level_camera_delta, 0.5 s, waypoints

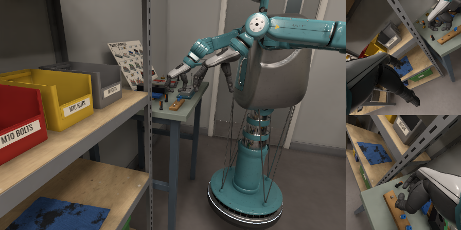R 21 280 963, 0 100 0, -99 0 -17, 8, tips 17 31 106, 18 63 108, 6 44 74. L 144 187 713, 0 100 0, 100 0 -8, 96, tips 15 12 123, 21 -106 124, 4 -106 125. Base. Camera 1210, 1 37 93, 100 -3 0

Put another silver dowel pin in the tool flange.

R496568502500506500499t500499500i500500500m500500500 B500500500
